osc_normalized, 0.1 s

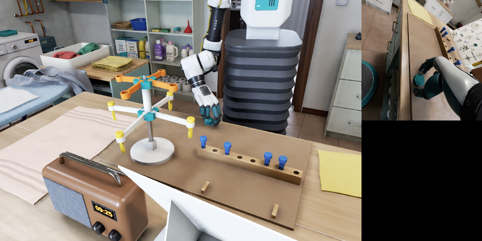R 340 -186 28, 0 0 -100, 70 71 0, 52, tips 15 13 124, 24 81 125, 7 80 125, -10 40 66, -22 39 59. Base. Camera 1273 -62 553, -84 -22 -49, -23 97 -4

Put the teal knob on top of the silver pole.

[0.000, 0.000, 0.000, 0.000, 0.000, 0.000, 0.05, 0.000, 0.038, 0.000, 0.000, -0.031, 0.000, 0.000, -0.032, 0.000, 0.000, 0.000, 0.000, 0.000, 0.000, 0.000, 0.000, 0.000, 0.000]
